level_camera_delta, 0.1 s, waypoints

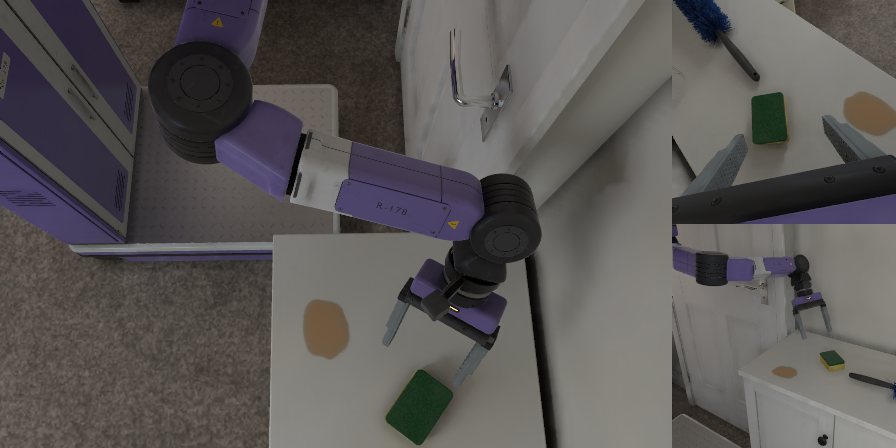R 120 820 70, -22 85 -48, -86 7 51, 97. Camera 941, 0 95 30, 100 0 0

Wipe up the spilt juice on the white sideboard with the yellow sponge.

R512519476491496512500
